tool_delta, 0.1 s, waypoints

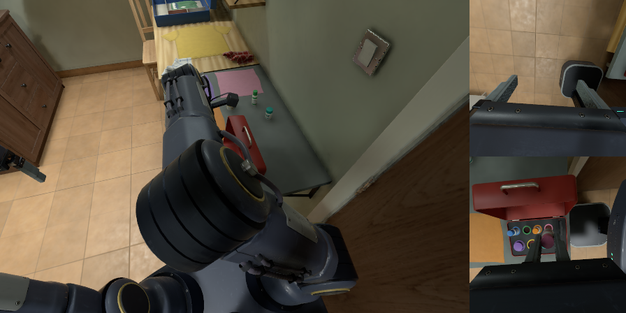R -49 477 379, 26 96 7, 27 0 -96, 21. L -559 460 239, 0 100 0, 97 0 26, 110. Base. Head -15 55. Camera 1533, 0 82 57, 100 0 0

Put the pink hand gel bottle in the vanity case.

R478497559500499500479 L500500500500500500500 B500500500 E499500
